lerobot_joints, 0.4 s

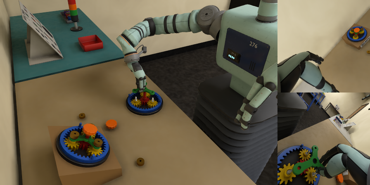R joints 50 64 -39 109 124 -83 -18, 435 -178 90, 0 1 -100, 4 100 1, 11, tips 12 26 104, 17 50 106, 3 51 105. L joints 87 94 -41 109 127 -109 75, 452 332 374, 0 0 -100, -100 0 0, 81, tips 13 10 103, 18 -89 104, 3 -90 105. Torso joints 265. Base. Camera 765 490 620, -35 -72 -60, -90 44 0
{"right_j1.pos": 50.1, "right_j2.pos": 63.7, "right_j3.pos": -39.2, "right_j4.pos": 109.0, "right_j5.pos": 124.4, "right_j6.pos": -82.6, "right_j7.pos": -17.9, "right_grip.pos": 14, "right_thumb_x.pos": 12.2, "right_thumb_y.pos": 26.4, "right_thumb_z.pos": 104.4, "right_index_x.pos": 17.0, "right_index_y.pos": 49.8, "right_index_z.pos": 105.8, "right_middle_x.pos": 3.4, "right_middle_y.pos": 50.7, "right_middle_z.pos": 105.3, "left_j1.pos": 86.6, "left_j2.pos": 93.9, "left_j3.pos": -40.9, "left_j4.pos": 109.0, "left_j5.pos": 127.3, "left_j6.pos": -108.6, "left_j7.pos": 74.7, "left_grip.pos": 100, "left_thumb_x.pos": 12.7, "left_thumb_y.pos": 10.3, "left_thumb_z.pos": 103.3, "left_index_x.pos": 17.8, "left_index_y.pos": -89.0, "left_index_z.pos": 104.3, "left_middle_x.pos": 3.4, "left_middle_y.pos": -89.5, "left_middle_z.pos": 105.3, "t1.pos": 265.3, "forward.pos": 0.0, "left.pos": 0.0, "turn_left.pos": 0.0}

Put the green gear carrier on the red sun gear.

{"right_j1.pos": 49.2, "right_j2.pos": 63.5, "right_j3.pos": -39.5, "right_j4.pos": 108.6, "right_j5.pos": 124.1, "right_j6.pos": -82.7, "right_j7.pos": -19.1, "right_grip.pos": 0, "right_thumb_x.pos": 13.2, "right_thumb_y.pos": 40.2, "right_thumb_z.pos": 100.4, "right_index_x.pos": 16.7, "right_index_y.pos": 39.9, "right_index_z.pos": 102.4, "right_middle_x.pos": 3.5, "right_middle_y.pos": 47.1, "right_middle_z.pos": 104.0, "left_j1.pos": 86.6, "left_j2.pos": 93.9, "left_j3.pos": -40.9, "left_j4.pos": 109.0, "left_j5.pos": 127.3, "left_j6.pos": -108.6, "left_j7.pos": 74.8, "left_grip.pos": 100, "left_thumb_x.pos": 12.7, "left_thumb_y.pos": 10.3, "left_thumb_z.pos": 103.3, "left_index_x.pos": 17.8, "left_index_y.pos": -89.0, "left_index_z.pos": 104.3, "left_middle_x.pos": 3.4, "left_middle_y.pos": -89.5, "left_middle_z.pos": 105.3, "t1.pos": 265.3, "forward.pos": 0.0, "left.pos": 0.0, "turn_left.pos": 0.0}
